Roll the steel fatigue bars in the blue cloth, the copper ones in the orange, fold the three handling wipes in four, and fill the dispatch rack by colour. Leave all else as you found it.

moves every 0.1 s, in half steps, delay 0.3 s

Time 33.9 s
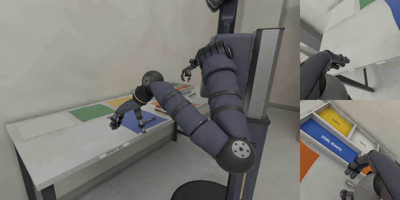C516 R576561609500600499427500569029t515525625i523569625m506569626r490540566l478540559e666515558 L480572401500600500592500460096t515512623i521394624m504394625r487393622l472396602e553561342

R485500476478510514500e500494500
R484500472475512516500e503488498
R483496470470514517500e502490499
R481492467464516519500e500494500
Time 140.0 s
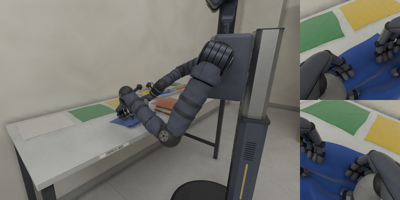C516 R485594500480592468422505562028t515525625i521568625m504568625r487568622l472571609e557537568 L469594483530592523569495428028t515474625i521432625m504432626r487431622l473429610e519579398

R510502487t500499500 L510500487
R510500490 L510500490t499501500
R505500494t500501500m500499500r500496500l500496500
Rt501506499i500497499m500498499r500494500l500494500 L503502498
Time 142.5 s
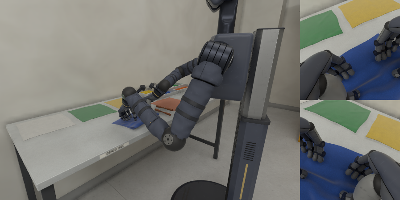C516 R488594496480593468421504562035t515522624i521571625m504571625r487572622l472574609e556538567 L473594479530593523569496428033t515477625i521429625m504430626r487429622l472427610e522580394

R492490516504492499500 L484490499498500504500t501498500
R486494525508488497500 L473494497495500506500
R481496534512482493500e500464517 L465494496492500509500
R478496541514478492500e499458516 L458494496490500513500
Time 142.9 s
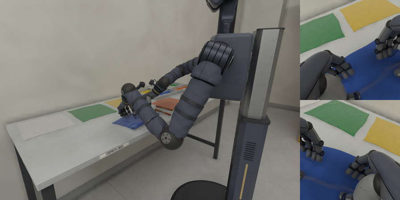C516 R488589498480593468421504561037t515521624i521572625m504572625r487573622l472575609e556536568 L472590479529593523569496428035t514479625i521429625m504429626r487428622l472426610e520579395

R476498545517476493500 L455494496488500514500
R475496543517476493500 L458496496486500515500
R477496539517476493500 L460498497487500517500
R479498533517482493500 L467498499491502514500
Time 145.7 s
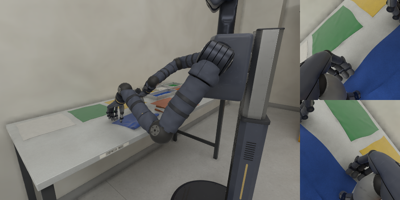C516 R478596517500600500405500531036t515521624i521572625m504572625r487573622l472575609e552523570 L453596477500600500569500428034t515478625i521429625m504429626r487428622l472426610e511574397

hold
hold
hold
Lt500500499
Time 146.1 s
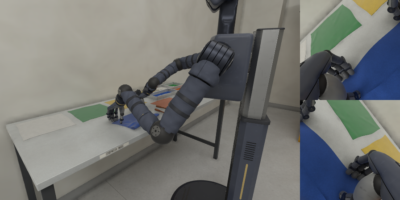C516 R479597517500600500405500531036t515521624i521572625m504572625r487573622l472575609e552525569 L453597477500600500569500428034t515478625i521429625m504429625r487428622l472426610e512575397

Rt500505500i500496500m500495500r500494500l500495500 Lt500494500i500505500m500505500r500505500l500505500
R502502499 L502502499
R504502499i500496500m500495500r500494500l500495500 L503502498t500496500i500505500m500505500r500505500
R506502498t500504500i500496500m500495500r500494500l500495500 L504502495t500495500i500505500m500505500r500505500l501506500
R506502498t500504500i500496500m500495500r500494500l500495500 L504502495t500495500i500505500m500505500r500505500l501506500
R504502499t500504500i500496500m500495500r500494500l500495500 L505502494i500505500m500505500r500505500l500506500
R504502499t500504500i500496500m500495500r500494500l500495500 L505502494t500495500i500505500m500505500r500505500l500506500
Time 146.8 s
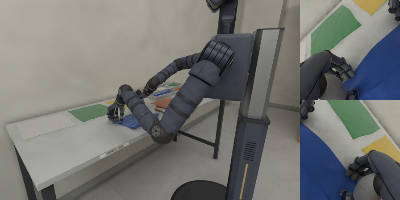C516 R479597516500600500405500531028t515526624i521568625m504568625r487567622l472570609e552525569 L453597477500600500569500428024t515473625i521434625m504434625r487433622l472431610e512575397

R506502498t500504500i500496500m500495500r500494500l500495500 L504502495t500495500i500505500m500505500r500505500l500506500
R507502500t500504500i500495500m500495500r500494500l500494500 L504502495t500495500i500506500m500505500r500505500l500506500
R506502501t500504500i500495500m500495500r500494500l500494500 L502502493t500495500i500506500m500505500r500506500l500506500
R504502499t500504500i500495500m500495500r500494499l500494500 Lt500495500i500506500m500505500r500506500l500506500
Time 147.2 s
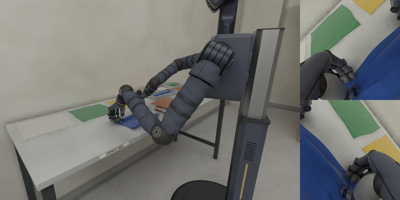C516 R481597516500600500405500531018t515530624i521564625m504562625r487560622l472564609e552525570 L454597476500600501569500428013t515467625i521439626m504439625r487439622l472438610e513575395

Rt500504500i499495500m500495500r500494499l501494500 L500502497t500495500i499507500m500505500r500506500l500506500
R503502500t500504500i499494500m500495500r500494500l501494500 Lt500494500i499507499m500506500r500506500l500506499
Rt500505500i499494500m500495500l500494500 Lt500493500i499508498m500506500r500505500
Rt500505500i500493499m500495500 Li500506498m500506499
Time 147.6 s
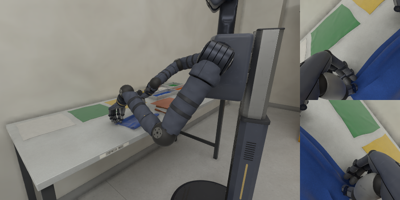C516 R482597516500600500405500531007t515535624i522559626m504556625r487553622l472557609e553525570 L455597475500600501569500428001t515462625i522445626m504446626r487446622l472446610e513576395

Rt500505500i500493499m500495500 Lt500490496i500508497m500503498
Rt499507499i500493498 Lt501481494i499511496m500506497
Rt500506499i500496499m500498499 Lt502475491i498514495m500507497
Rt500513496i499492498m501496498
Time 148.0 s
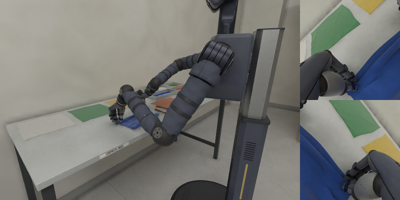C516 R482597515500600500405500531000t516539625i521554626m504550626r487547622l472550610e553525570 L455597475500600501569501428000t515461626i521448626m504450627r487452622l472451609e513576394

Rt501519493i498489496m501494497
Rt501521491i498487495m501493496 L500502500m501505497
hold
hold
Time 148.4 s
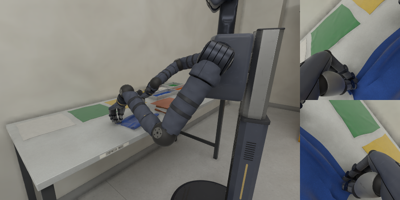C516 R482597516500600500405500531000t516539626i522553626m504549626r487547622l472549609e553525570 L455597475500600500569500428000t514455625i521451625m503453626r487453622l472451609e513576394

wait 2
R498498501 L498498501
R498492501 L498492501
R498484501 L498486501
R498480501 L500480503
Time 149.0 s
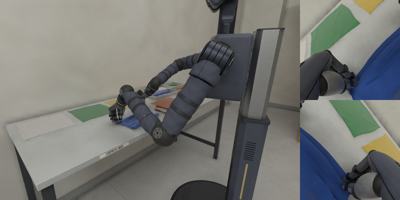C516 R482597516500600500405500531000t515539625i520551626m504548626r487547622l472549609e553525570 L455597475500600500569500428000t513454624i522450626m504453626r487453622l472451609e513576394

R498480501 L500480503
R500482500 L500482503
R500484500 L500486503
R500488500 L500488503
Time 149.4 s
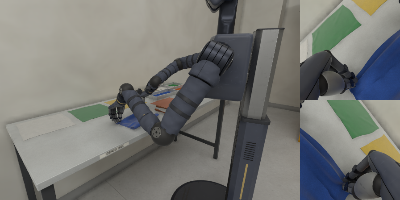C516 R482595516500600500405500531000t515539625i520551626m504548625r487547622l472549609e553524571 L455595475500600500569500428000t513454624i522450626m504453626r487453622l472451609e512575395

R500492500 Lt502503500i499500500m500497500r500496500l501496500
hold
hold
Lt501500500
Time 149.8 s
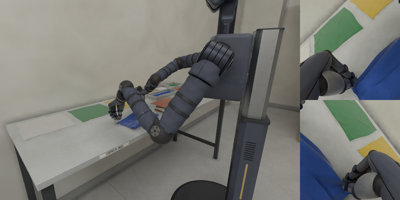C516 R482591516500600500405500531000t515539625i520551626m504548625r487547622l472549609e553522571 L455591476500600500569500428000t513454624i522450626m504453626r487453622l472451609e511574396

Lt502495498i500504498m501500499
Lt502494498
Lt502492497i499505498m500502499
Lt503485494i499509496m500504498
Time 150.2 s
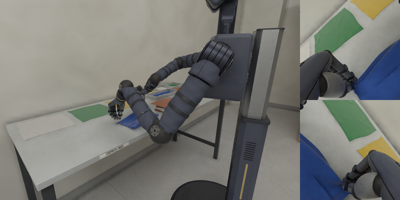C516 R482591516500600500405500531000t515539625i520551626m504548625r487547622l472549609e553522571 L455591476500600500569500428000t514457625i521449626m504450625r487449622l473447609e511574396

Lt503485494
Lt503487495i499509497
Lt503487495
hold
Lt503491497i499507497m501503499
Lt502492497i499506497
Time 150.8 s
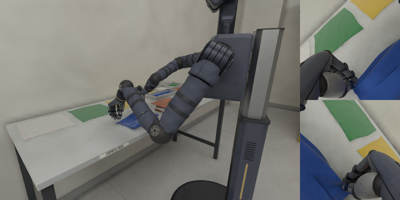C516 R482591516500600500405500531000t515539625i520551626m504548625r487547622l472549609e553522571 L455591476500600500569500428000t514454623i522449626m504450625r487449622l473447609e511574396

hold
Lt503489496i499507497
Lt503487495i499509497m500504498
hold
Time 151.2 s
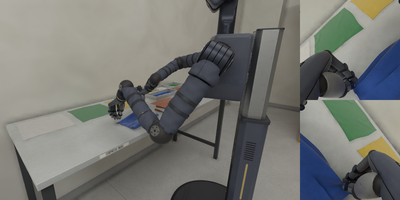C516 R482591516500600500405500531000t515539625i520551626m504548625r487547622l472549609e553522571 L455591476500600500569500428000t514455624i522449626m504450625r487449622l473447609e511574396

Lt503488496i499508497
Lt502491496i498507497m500503498
Lt502492497
Lt502491497
Lt503487495i499509496m501504498
Li499509497
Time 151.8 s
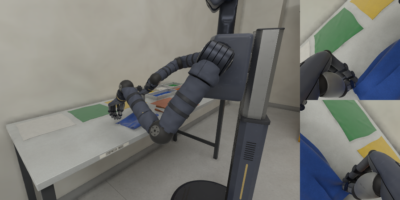C516 R482591516500600500405500531000t515539625i520551626m504548625r487547622l472549609e553522571 L455591476500600500569500428000t513455624i521449626m504450625r487449622l473447609e511574396

Lt503488495i500508497
hold
Lt503490496m500503498
Lt503488496m500504499
Lt503488495m500504498
Li498508497
Lt502491496i498507497m500503498
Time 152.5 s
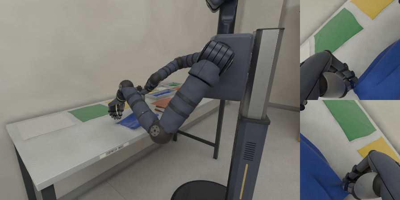C516 R482591516500600500405500531000t515539625i520551626m504548625r487547622l472549609e553522571 L455591476500600500569500428000t514454624i522449626m504449625r487449622l473447609e511574396

Lt502490496i498508497m500503498
Lt503488496i499509497
Lt503487495i499509496m501504498
Lt503489496i499509497
Lt503491497i499507497m501503499
Lt503490496i499508497m500504498
Lt502493498i499506498m500503499
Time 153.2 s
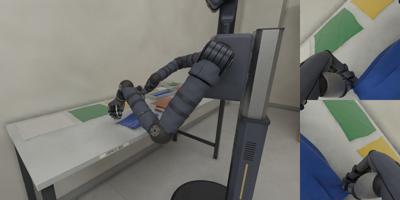C516 R482591516500600500405500531000t515539625i520551626m504548625r487547622l472549609e553522571 L455591476500600500569500428000t513454623i521449626m504449625r487449622l473447609e511574396

Lt502496499i499503499m500502499
L501498502t503497499i500498501m501500500r500499500l499498501
R498500501500496500500 L504498505500498500500t502506500i500494500m500493500r500492500l499492501
R500500503500494500500 L506500511t502516500i500486501m500481502r500488500l500486501
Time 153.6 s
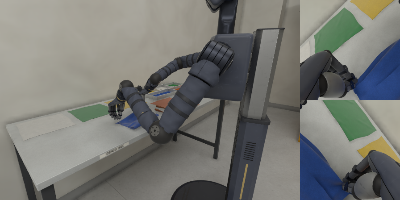C516 R482591516500600500405500531000t515539625i520551626m504548625r487547622l472549609e553522571 L455591476500600500569500428000t513456624i521450625m504450625r487449622l473447609e511574396

R500500503500492500500 L508500514t501521500i501483499m500486500r500486500l500483500
R501500502500490500500 L507500512498498501500i500486499m500487499
R500498503500490500500 L507500512t500508500i500492499m500495499r500491500l500493499
R498498501500490500500e504490505 L506502511
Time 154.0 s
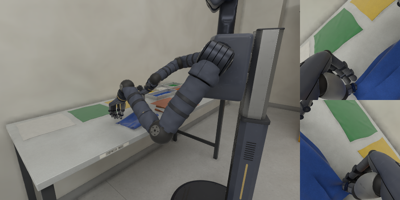C516 R482591516500600500404500528000t515539625i520551626m504548625r487547622l472549609e554522572 L456591477500600500570500428010t515465624i521441626m504438626r487440622l472437610e511574397

R498500501501490502500e502490503 L503506508
R498500501500492500500 L502512506
R500500500500492500500 L502518503
L503520500
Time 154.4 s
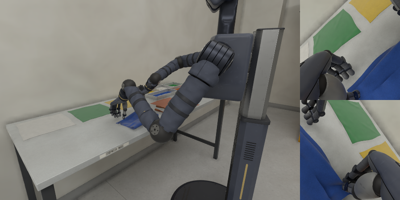C516 R481591517500600500402500520000t515539625i520551626m504548625r487547622l472549609e555521573 L457591480500600500570500429032t515477624i521430625m504430625r487429622l472428609e511575399

R500500500 L500516500
L500510500
L500510500
L500508500
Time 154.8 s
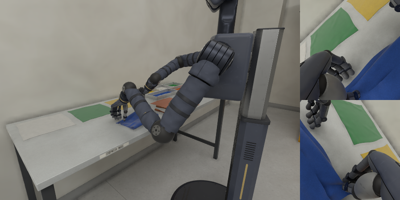C516 R481591517500600500401500516000t515539625i520551626m504548625r487547622l472549609e555520573 L457595480500600500570500429032t515477624i521430625m504430625r487429622l472427609e513575399

L500508500
hold
hold
L500502500t500496500i500503500m500504500r500504500l500504500
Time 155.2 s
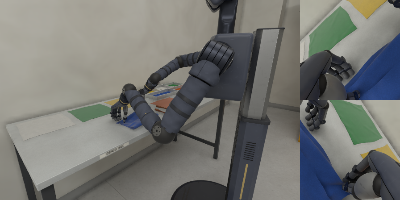C516 R481591517500600500401500516000t515539625i520551626m504548625r487547622l472549609e555520573 L457597480500600500570500429032t515477624i521430625m504430625r487429622l472427609e513576399

Lt500495500i500504500m500505500r500506500l500505500
L502502499t500495500i500504500m500505500l500505500
Lt500495500i500504500m500505500r500506500l501505500
L500502497t500496500i500504500m500505500r500506500l501505500
L500502497t500495500i500504500m500505500r500506500l500505500
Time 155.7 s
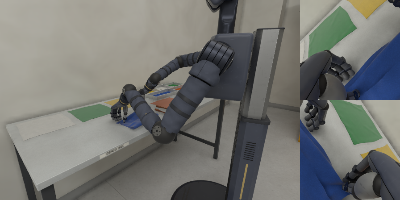C516 R481591517500600500401500516000t515539625i520551626m504548625r487547622l472549609e555520573 L457597480500600500570500429027t515475624i521432625m504433625r487432622l472430609e513576399

L502502496t500495500i500505500m500505500r500506500l500505500
Lt500494500i500505500m500506500r500506500l500505500
Lt500494500i500505500m500506500r500506500l500505500
L502504499t500494500i500505500m500506500r500506499l500505500
